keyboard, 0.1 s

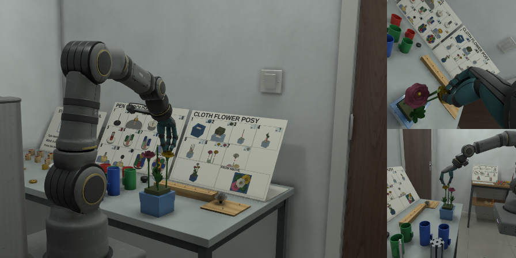R -78 283 1351, 0 100 1, 46 -1 89, 11, tips 13 28 104, 17 51 105, 3 52 105. Base. Camera 491, 0 16 99, 100 -2 0

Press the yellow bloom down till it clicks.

> r1
